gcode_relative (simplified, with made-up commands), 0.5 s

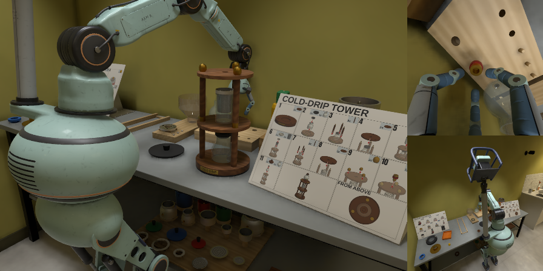R 609 -153 109, 5 0 -100, -37 93 -2, 46, tips 0 -31 146, 27 16 147, -27 16 146. Base. Camera -593 -742 473, 79 51 -34, 54 -84 0

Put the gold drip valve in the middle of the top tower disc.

G91 G1 X1.0 Y0.6 Z-7.6 A0.0 B0.0 C0.0 S46.2
